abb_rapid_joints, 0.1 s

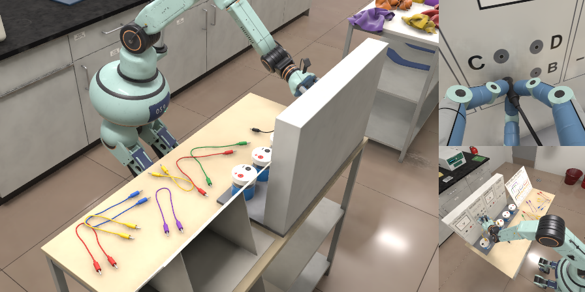R joints -4 32 95 -137 42 -82, 726 -63 216, 89 -40 -22, -45 -67 -59, 8, tips 0 -13 145, 10 5 144, -10 6 145. Torso joints 205. Base. Camera 1004 -1303 984, -37 70 -61, 88 48 2
MoveAbsJ [-4.0,32.0,95.2,-136.7,42.3,-82.0], vmax, fine, tool0;
g_MoveTo 8.2;
Set_thumb [0.0,-12.9,144.9];
Set_index [10.1,5.3,144.3];
Set_middle [-10.3,6.0,144.7];
Set_torso [205.0];
Set_base [0.0,0.0,0.0];

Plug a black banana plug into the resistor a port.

MoveAbsJ [-3.9,32.4,94.5,-136.5,42.1,-82.2], vmax, fine, tool0;
g_MoveTo 0.0;
Set_thumb [0.0,2.1,136.4];
Set_index [-8.9,-4.7,131.3];
Set_middle [8.7,-5.5,130.7];
